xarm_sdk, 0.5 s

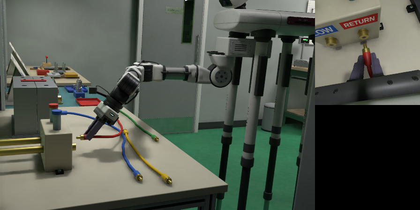R 802 415 917, 59 18 -79, 29 -96 0, 18. Base. Camera 698 1577 1281, -11 -97 -21, -99 10 6
arm.set_servo_cartesian([801.7, 415.4, 916.9, 179.7, -37.8, 17.2])
arm.set_gripper_position(135)
base.move(0.0, 0.0, 0.0)

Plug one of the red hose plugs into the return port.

arm.set_servo_cartesian([829.1, 422.8, 915.3, 179.8, -37.8, 17.1])
arm.set_gripper_position(3)
